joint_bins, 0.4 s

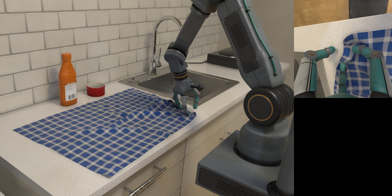R joints 11 29 122 -39 46 -55, 415 -144 931, -17 -25 -95, 55 77 -31, 51, tips 0 -32 147, 30 17 145, -31 17 146. Torso joints 536. Camera -139 882 1412, 56 -74 -36, -78 -62 5

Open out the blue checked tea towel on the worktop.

129 127 128 128 128 127 135 128 125 128 132 130 129 125 130 128 128
